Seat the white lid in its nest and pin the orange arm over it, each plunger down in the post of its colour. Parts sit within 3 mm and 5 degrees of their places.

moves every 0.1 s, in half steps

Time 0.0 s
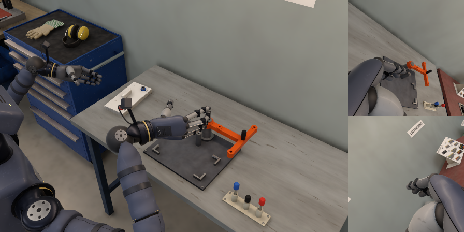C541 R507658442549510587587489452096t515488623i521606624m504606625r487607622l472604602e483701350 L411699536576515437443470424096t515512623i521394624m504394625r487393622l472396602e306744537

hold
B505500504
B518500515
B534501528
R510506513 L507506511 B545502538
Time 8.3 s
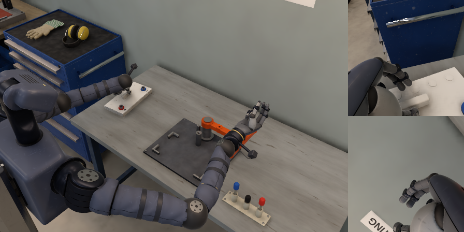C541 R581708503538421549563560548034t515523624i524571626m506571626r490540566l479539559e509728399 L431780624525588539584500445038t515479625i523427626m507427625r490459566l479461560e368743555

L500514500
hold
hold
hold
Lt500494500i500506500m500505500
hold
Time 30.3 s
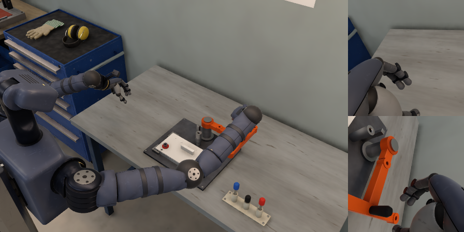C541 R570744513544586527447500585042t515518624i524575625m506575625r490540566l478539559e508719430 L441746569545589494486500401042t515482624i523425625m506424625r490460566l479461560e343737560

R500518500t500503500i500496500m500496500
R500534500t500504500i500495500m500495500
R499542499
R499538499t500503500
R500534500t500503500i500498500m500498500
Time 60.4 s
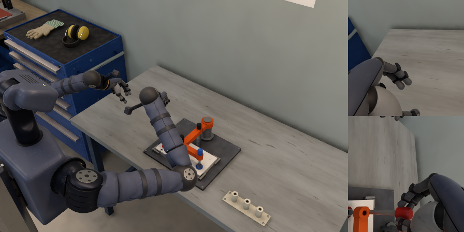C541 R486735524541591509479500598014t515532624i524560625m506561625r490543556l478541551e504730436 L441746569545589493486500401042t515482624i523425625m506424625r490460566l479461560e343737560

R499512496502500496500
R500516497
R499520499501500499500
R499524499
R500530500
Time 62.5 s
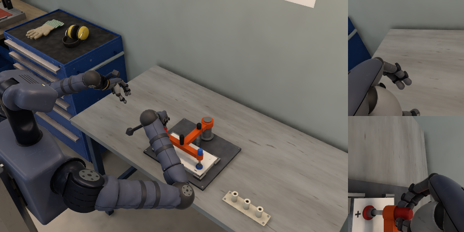C541 R486759524543590511479498598015t514531624i523560625m506561625r490543556l478541551e501743427 L441746569545589494486500401042t515482624i523425625m506424625r490460566l479461560e343737560

R501490499t500498500i500502500m500502500
R500476500t500497500i500504500m500503500
R500456500t500496500i500504500m500504500
R500442497t500489500i500512500m500512500r500499502l500500503
R505432490500502500500t501487500i500515500m500514500r500498506l500499503e514460509
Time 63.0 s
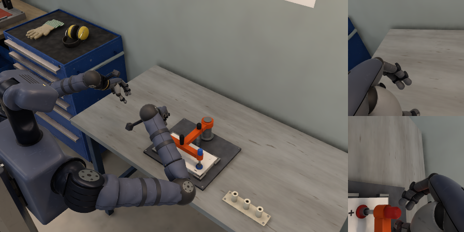C541 R486753523543590510479499598024t514526625i524565625m506566625r490543556l478541551e503740430 L441746569545589494486500401042t515482624i523425625m506424625r490460566l479461560e343737560

R512428478500504500500m500511500r500499504l501498506
R530440453499510499500
R543458429499516499500r500500502l500500503
R550468418500518500500l500500502
R550472415500518500500r500500502l500500502
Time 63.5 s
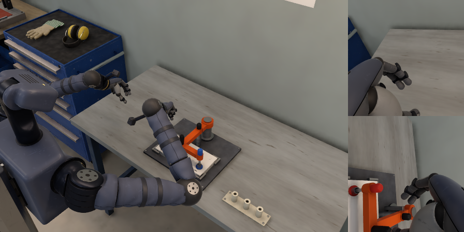C541 R494737510544590506489499599049t515515624i524579625m506579625r490541562l478540558e508732421 L441746569545589493486500401042t515482624i523425625m506424625r490460566l479461560e343737560

R550474415499518499500r500500502
R550474415497518500500r500500502
R547476421499518501500r500500502
R542478431500516500500
R531484449499512499500r500499501
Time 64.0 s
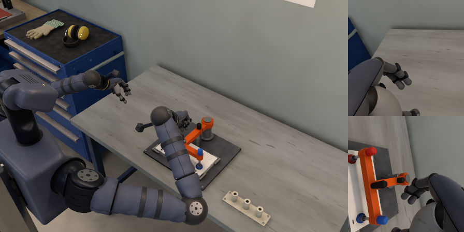C541 R506731490544590499503499600050t515514624i524579625m506579625r490541565l478540559e510727401 L441746569545589493486500401042t515482624i523425625m506424625r490460566l479461560e343737560

R521490467499508499500r500499501
R510496485
hold
hold
hold
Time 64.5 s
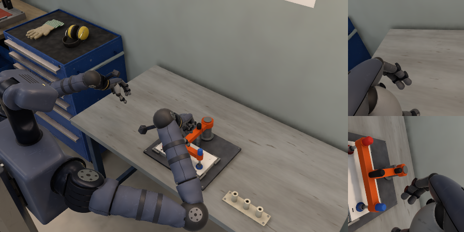C541 R510730484545589497508500600050t515514624i524579625m506579625r490540566l479540559e510726396 L441746569545589493486500401042t515482624i523425625m506424625r490460566l479461560e343737560

hold
hold
hold
hold
hold
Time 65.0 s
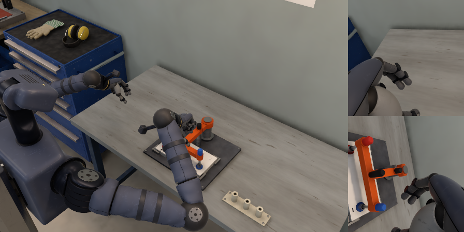C541 R510730484545589496508500600050t515514624i524579625m506579625r490540566l479540559e510726396 L441746569545589494486500401042t515482624i523425625m506424625r490460566l479461560e343737560

done
